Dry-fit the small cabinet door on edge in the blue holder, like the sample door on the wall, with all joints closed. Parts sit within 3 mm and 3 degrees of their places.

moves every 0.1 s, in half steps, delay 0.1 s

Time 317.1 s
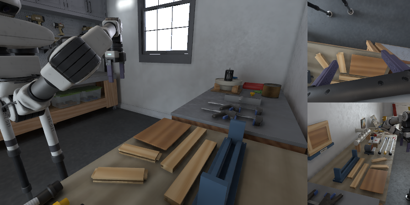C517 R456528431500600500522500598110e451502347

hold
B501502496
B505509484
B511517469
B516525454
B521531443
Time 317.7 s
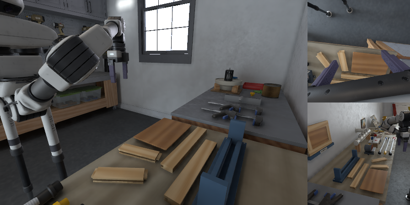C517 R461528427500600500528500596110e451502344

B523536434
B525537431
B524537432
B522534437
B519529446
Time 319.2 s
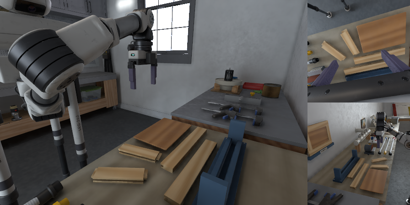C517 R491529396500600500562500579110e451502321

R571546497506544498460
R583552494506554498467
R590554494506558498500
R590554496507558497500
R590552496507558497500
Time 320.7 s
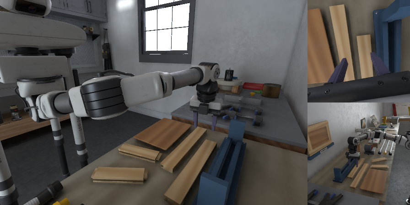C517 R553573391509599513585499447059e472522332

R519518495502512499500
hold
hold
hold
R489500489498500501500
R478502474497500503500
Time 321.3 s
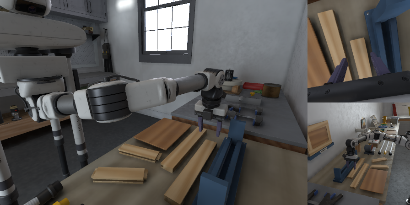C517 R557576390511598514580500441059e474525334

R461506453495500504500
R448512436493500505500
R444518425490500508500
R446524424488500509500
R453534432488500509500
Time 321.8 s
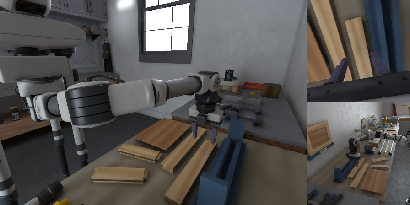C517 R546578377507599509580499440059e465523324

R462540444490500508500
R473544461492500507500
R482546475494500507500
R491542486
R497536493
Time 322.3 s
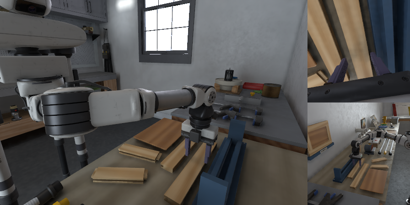C517 R537589364500600500580500441059e459525318

R500526496
R501516497500500500460
R502508499500500500460
R502502499500500500460
hold
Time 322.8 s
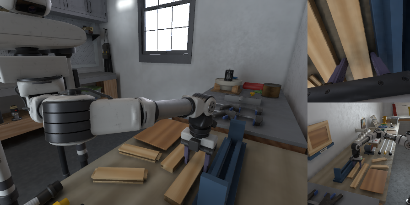C517 R537595363500600500580500440059e459528317

R500498500500500500460
R500500500500500500490
R500500500500500500490
R500500500500500500490
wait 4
R501490502
R501480502
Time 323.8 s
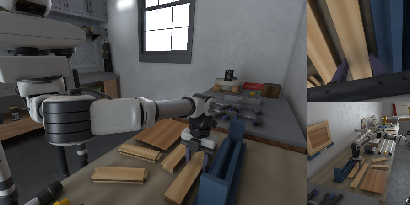C517 R537595363500600500580500440050e459528317

R503464501
R502454499500498500500
R500456500
R498468501
R498484501
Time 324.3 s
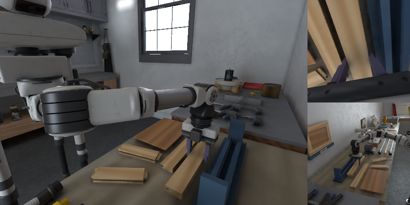C517 R537586363500600500581500441050e459524318

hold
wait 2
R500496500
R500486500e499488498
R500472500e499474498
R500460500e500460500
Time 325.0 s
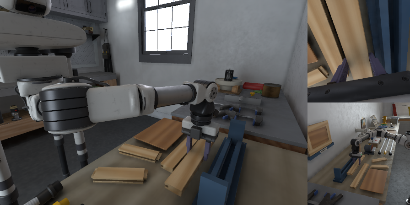C517 R537583363500600500581500441050e459522318

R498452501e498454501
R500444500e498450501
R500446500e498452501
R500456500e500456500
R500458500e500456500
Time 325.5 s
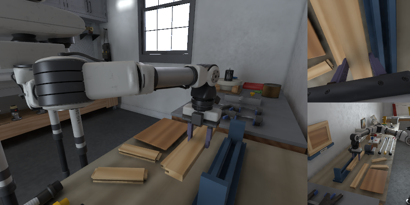C517 R537571363500600500581500441050e459510318

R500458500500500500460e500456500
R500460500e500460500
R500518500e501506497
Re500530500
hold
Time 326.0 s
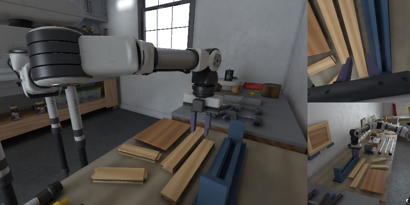C517 R537563363500600500581500441026e459502318

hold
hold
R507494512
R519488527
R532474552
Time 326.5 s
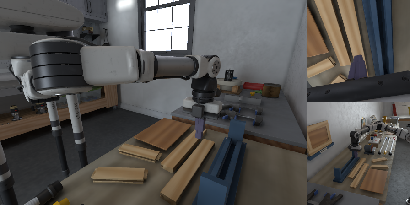C517 R538566364500600500581500441000e459505318

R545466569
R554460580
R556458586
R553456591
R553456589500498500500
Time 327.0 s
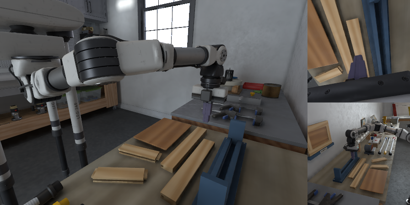C517 R549557381500600500581500441000e472502334

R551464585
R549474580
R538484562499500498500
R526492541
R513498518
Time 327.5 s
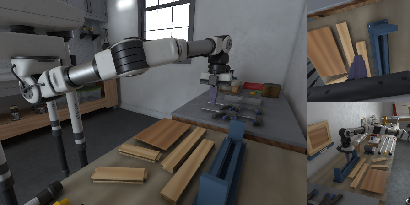C517 R562548402499600500581501442000e484502359

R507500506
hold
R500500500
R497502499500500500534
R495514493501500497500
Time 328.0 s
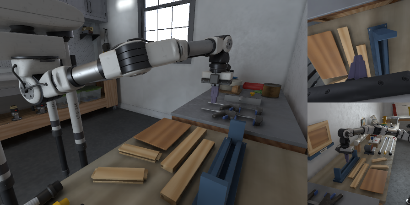C517 R564548405500600500581500442000e485502363

R490534485505500496540
R484558468510502492540
R478576453514504491540
R473588446515504490540
R470590449514502491528
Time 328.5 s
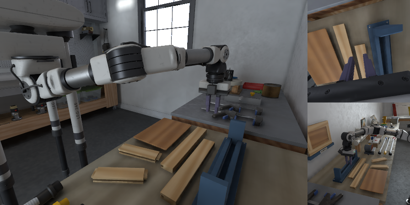C517 R561559399505600505581499441030e481506348

R474572460511502494500
R482548475507500495500
R491524488
R499508496502500499500
hold
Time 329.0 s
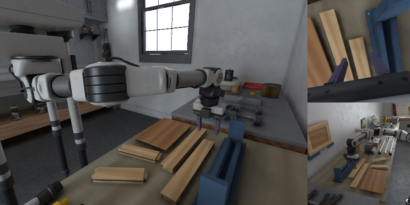C517 R555575390511598513580499440058e473514332

hold
R491504488498500501500
R479506474497500503500
R462510450493500505500
R449514434492500507500
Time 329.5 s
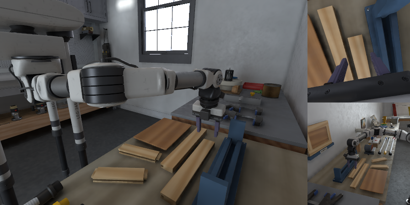C517 R553576387510599513580500440058e472514330

R445520427490500508500
R445526429490500508500
R450534435488500509500
R458538445489500511500
R473542463492500507500
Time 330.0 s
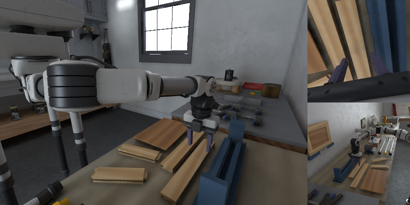C517 R540582370504600504580499440058e462513319

R484544480495500504500
R493542492
R499536496
R500526500
R498516501500500500460
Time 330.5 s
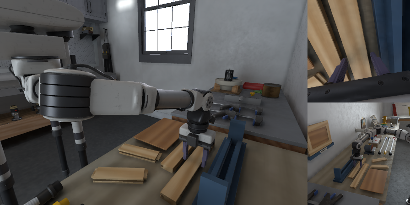C517 R536592364500600500580500440058e460517317

R500508500500500500460
R500502500500500500460
hold
hold
R502498499500500500460
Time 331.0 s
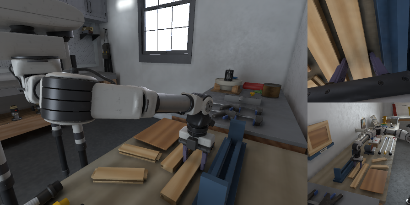C517 R536595365500600500580500440050e461518317

R500498500500500500490
R500498500500500500490
R500500500500500500490
hold
hold
hold
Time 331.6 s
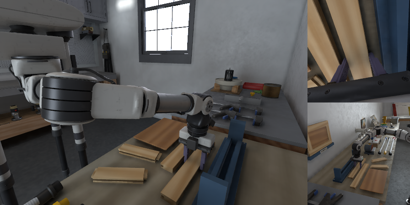C517 R536595364500600500580500440050e461518317

hold
R497486499
R496472500
R500446500
R507426502
R516404503
R521394505500498500500
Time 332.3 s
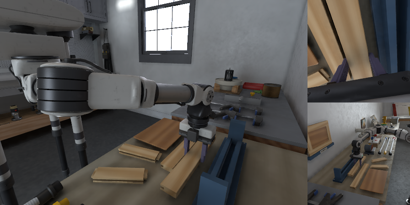C517 R536585364500600500580500440050e460513317

R530386506500496500500
R537388507500496500500
R537412507
R529444504498498501500
R515476501
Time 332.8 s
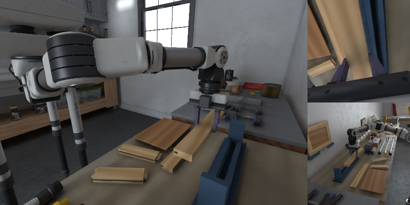C517 R544558366500600500581500442050e463501324

hold
hold
hold
R513496489
R528494477
R543504471
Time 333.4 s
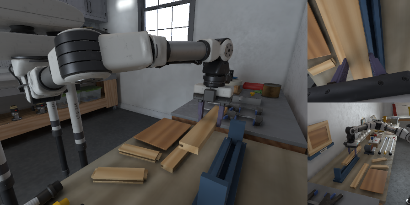C517 R547554365500600499582500442050e465500326

R549516471
R538528477
R522536483501500497500
R510540492
R503542497
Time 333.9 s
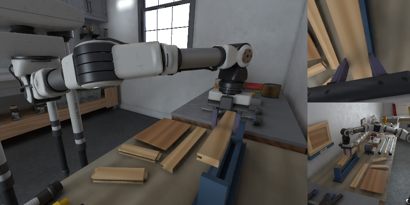C517 R556559359500600500582500442050e470505330

R501546502
R501554502
R500560500
R501562502
R498556501
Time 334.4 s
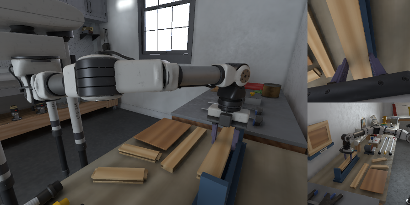C517 R557573359500600500582500442050e471512329

R496546501
R496530501
R498518501
R500508500
hold
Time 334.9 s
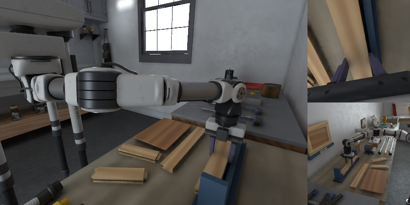C517 R556584359500600500582500442050e471517328

hold
R500502500500500500516
hold
hold
hold
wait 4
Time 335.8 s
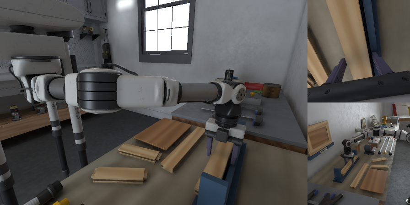C517 R556584359500600500582500442066e471517328

R500494500
R500486500497500499500
R498478501493500494500
R495470504490500485500
R491470505482500475500
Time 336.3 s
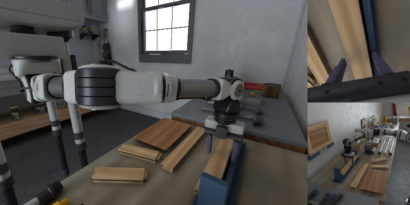C517 R556581359503600497582496442066e471515328

R488480509474500465500
R485490512469500458503
R486494514468500454500
R486498509467500453493e481466494
R488502507467500453500e492478501
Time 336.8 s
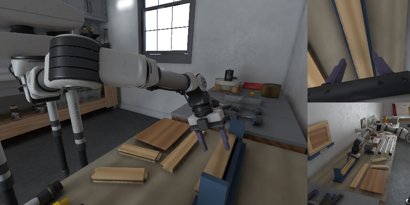C517 R553577362537589473572454449066e463503323

R489504504467500453491e503490507
R491504505465500451500
R496506501465500453500
R502506499468500454500
R507506497475500462500
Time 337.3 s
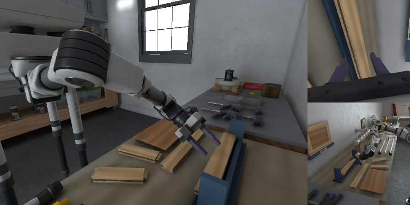C517 R550578362569554451544416469057e465502326

R514506492481498473500
R520506486487500483500
R522510483
R520510486
R513506489
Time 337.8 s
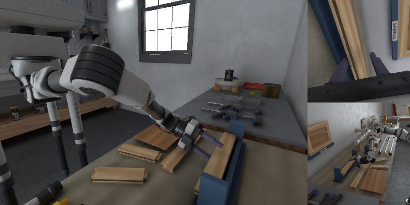C517 R555580360577534445528406480057e470508329

R506502493500500500460
R503502497500500500460
R502502499500500500460
hold
hold
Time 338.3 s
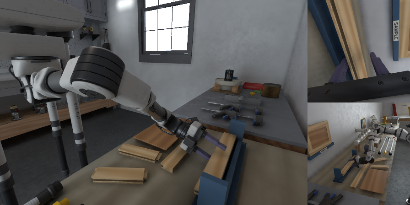C517 R556581359576534445528406480050e470509329

R502496499500500500460
R505494496499500498470
hold
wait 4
R505490496500500500500
R505486496503500503500
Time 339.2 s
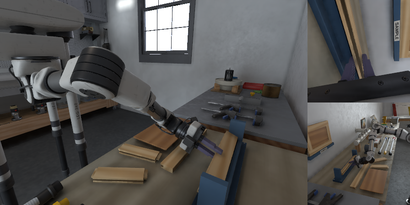C517 R556581359576535446529406480019e470509329

R505480496509500514500
R505478496515500524500
R505478496524500536500
R503482497531500542500
R503484497532500546500e475486479
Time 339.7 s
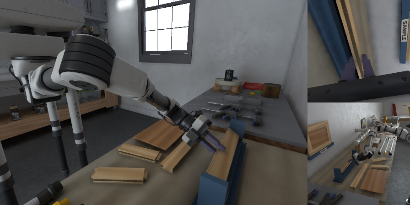C517 R557577358569553451544415469019e466502326

R505484496533500547500e486512480
R507486495535500547500e497524486
R507490495535500547500
R508496493533500547500
R508500493532500546500
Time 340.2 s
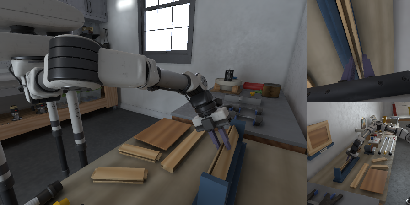C517 R558574357538589473572454449019e463504323

R510504492531500542500
R510506492527500537500
R506506493519498527500
R503506497511498517500
R501502497505500507500
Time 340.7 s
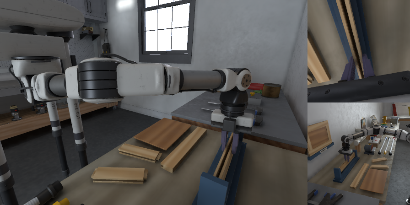C517 R561575356503600498582496442019e472513330

hold
R501500497500500500500
hold
hold
hold
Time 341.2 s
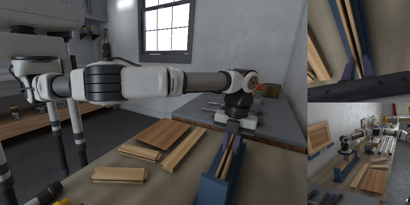C517 R561575355500600500581500442019e474514332

R498500501
R498502501
R498506501
R500508500
R500510500
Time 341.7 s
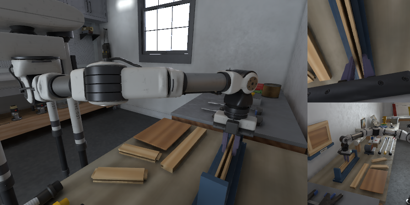C517 R561576356500600500582500442019e474514332

R500508500
R498510501
R500512500
R502514499
R502510499
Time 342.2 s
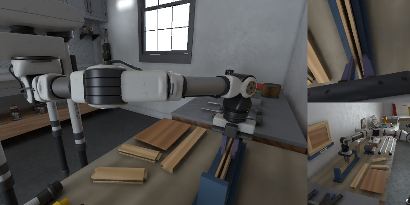C517 R560579356500600500582500442019e473516332

R502510499
R502512499
R502514499
R502512499
R502512499
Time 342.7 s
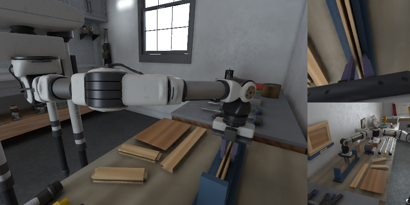C517 R560582356500600500582500442019e474517332

R500512500
hold
R500502500
R502502499
hold
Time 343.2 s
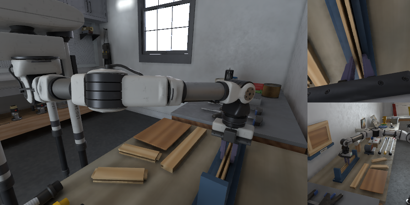C517 R560583356500600500582500442019e474518331

hold
hold
hold
R502502499500500500521
hold
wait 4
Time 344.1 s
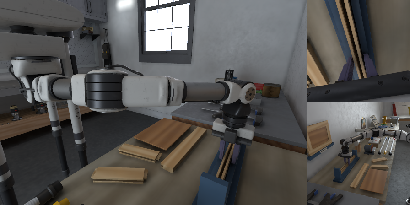C517 R561583356500600500582500442034e474518332

hold
hold
R500486500
R500468500
R500446500
R501436502
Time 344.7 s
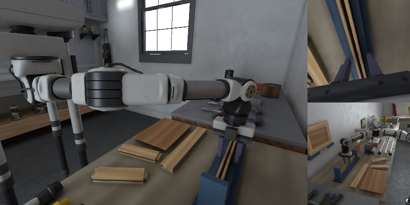C517 R561580356500600500582500442040e474516332

R501442502
R500460500
R500478500
hold
hold
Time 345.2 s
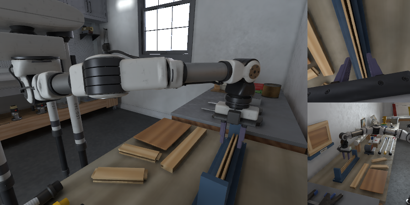C517 R561568356500600500582500442040e473511333

hold
R500498500
R500486500e499484498
R500468500e499466496
R500452500e499450498
R498446501e497448499
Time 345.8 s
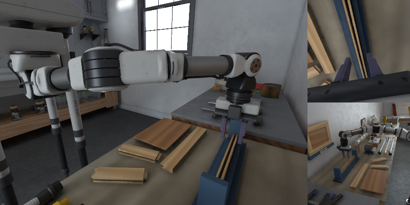C517 R561563356500600500582500442040e473507333

R500440500e498446501
R500442500e498448501
R500450500e500450500
R500460500e499456498
R500472500e499464498
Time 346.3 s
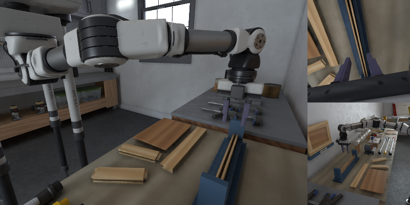C517 R561549356500600500582500442040e473493333

R500486500
hold
hold
hold
hold
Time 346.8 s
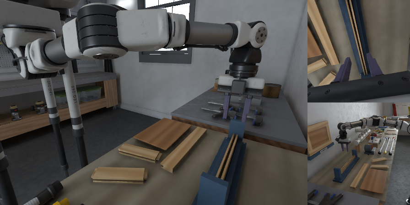C517 R561546356500600500582500442040e473489333

R485502499500492500520
R466506496501482502535
R444508493501468504500
R428510495501456508500
R421512494502448510500
